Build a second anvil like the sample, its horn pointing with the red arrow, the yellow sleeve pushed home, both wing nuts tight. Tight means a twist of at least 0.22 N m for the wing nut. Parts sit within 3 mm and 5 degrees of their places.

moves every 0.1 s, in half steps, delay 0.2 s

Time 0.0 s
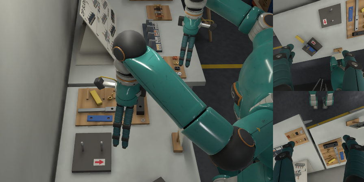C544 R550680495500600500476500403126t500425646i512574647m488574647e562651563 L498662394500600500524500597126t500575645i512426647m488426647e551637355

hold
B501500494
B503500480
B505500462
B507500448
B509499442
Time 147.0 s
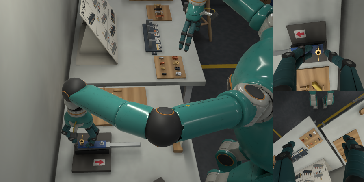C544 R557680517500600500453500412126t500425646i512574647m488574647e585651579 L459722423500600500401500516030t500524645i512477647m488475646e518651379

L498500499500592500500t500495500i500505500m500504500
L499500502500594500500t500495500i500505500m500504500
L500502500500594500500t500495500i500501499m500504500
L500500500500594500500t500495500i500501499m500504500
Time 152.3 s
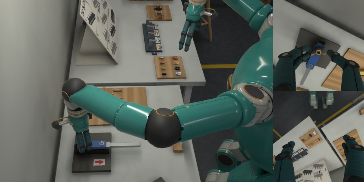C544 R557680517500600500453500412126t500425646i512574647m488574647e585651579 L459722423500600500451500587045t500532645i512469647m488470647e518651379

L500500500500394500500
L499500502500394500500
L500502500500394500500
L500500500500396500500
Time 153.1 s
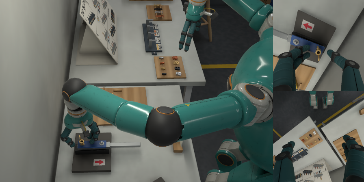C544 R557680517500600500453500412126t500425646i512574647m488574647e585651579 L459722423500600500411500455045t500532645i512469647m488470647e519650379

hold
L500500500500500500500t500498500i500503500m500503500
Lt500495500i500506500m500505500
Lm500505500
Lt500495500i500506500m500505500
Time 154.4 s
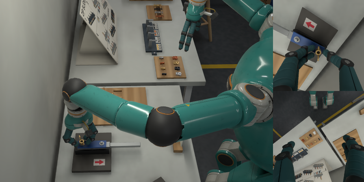C544 R557680517500600500453500412126t500425646i512574647m488574647e585651579 L459722423500600500412500452017t500518645i512485647m488483647e519650379

Lt500495500i500506500m500506500
Lt500501500i500506500m500506500
Li500501499m500503499
Lt500493497i500505497m500504498
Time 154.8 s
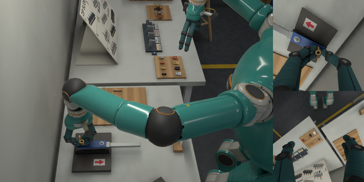C544 R557680517500600500453500412126t500425646i512574647m488574647e585651579 L459722423500600500412500452008t500515646i512490647m488489647e519650379

Lt500486495i500508496m500507497
Lt500482493i500512495m500510496
Lt500484493i500512495m500510495
hold
L502500501500502500500
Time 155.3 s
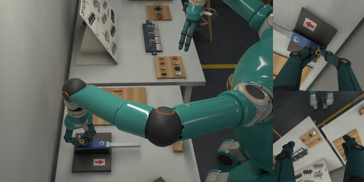C544 R557680517500600500453500412126t500425646i512574647m488574647e585651579 L459722423500600500413500452005t500513645i512491647m488491646e518650379

L500500500500534500500e499496504
L500500500500574500500
L500500500500594500500
L500500500500600500500
L500500500500600500500
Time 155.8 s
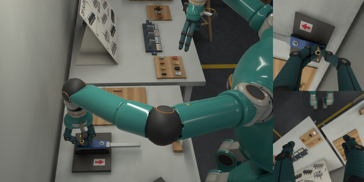C544 R557680517500600500453500412126t500425646i512574647m488574647e585651579 L459722423500600500403500477005t500513645i512491647m488491646e518650380

L501500498500600500500e499498502
L501500498500600500500
L500500500500598500500
L500500500500598500500
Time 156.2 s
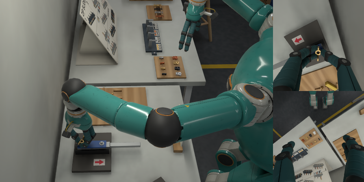C544 R557680517500600500453500412126t500425646i512574647m488574647e585651579 L459722423500600500414500551005t500513645i512492647m488491646e518651379

L501498498500600500500
L501498498500600500500
L499500497500600500500e500498500
L499498497500598500500
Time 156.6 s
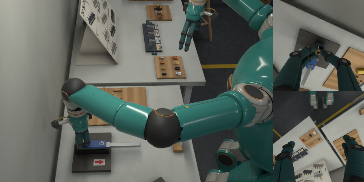C544 R557680517500600500453500412126t500425646i512574647m488574647e585651579 L459722423500600500482500598005t500513645i512492647m488491646e518652379

L499498497500598500500
L499498497500600500500
L499498497502600501500
L498498499502600501500e503498499
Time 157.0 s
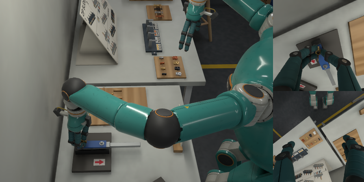C544 R557680517500600500453500412126t500425646i512574647m488574647e585651579 L459722423501600500546500589005t500513645i512492647m488491646e518652379

L498498499499598502500
L498498499499598502500
L498498499500600500500
L497498501500600500500
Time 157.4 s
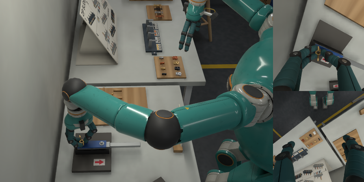C544 R557680517500600500453500412126t500425646i512574647m488574647e585651579 L459722423500600500594500533005t500513645i512492647m488491646e518653379

L497498501500596500500e499498502
L497498501500566500500
L497498501500526500500
hold
